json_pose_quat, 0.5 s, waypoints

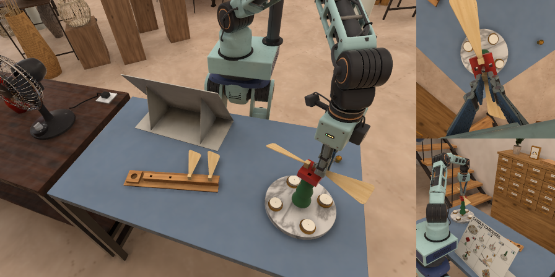R 537 374 242, 1 2 -100, -91 41 0, 12. Base. Camera 971 266 771, -62 -29 -73, -34 94 -9
{"arm": {"position": [0.537, 0.374, 0.242], "rotation": [0.013, -0.545, 0.838, 0.006], "gripper": 0.012}, "base": [0.000, 0.000, 0.000]}

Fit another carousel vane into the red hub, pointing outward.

{"arm": {"position": [0.537, 0.377, 0.235], "rotation": [0.004, -0.554, 0.832, 0.000], "gripper": 0.027}}
